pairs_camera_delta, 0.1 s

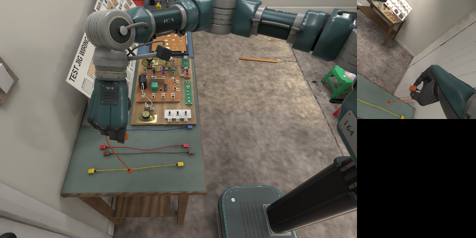R -131 34 494, -11 57 81, 2 82 -57, 3, tips 15 34 124, 16 60 125, 7 45 63, -10 43 56, -22 42 51. Base. Camera 1550, 1 -57 -82

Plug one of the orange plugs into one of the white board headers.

position x=+1 y=-3 z=-3 rotation rx=+0.1 ry=-0.5 rz=+0.4 grip=-3 thumb thumb_x=+2 thumb_y=+13 thumb_z=-4 index index_x=+2 index_y=-13 index_z=-4 middle middle_x=+0 middle_y=+0 middle_z=+0 ring ring_x=+0 ring_y=+0 ring_z=+0 little little_x=+1 little_y=-1 little_z=+0
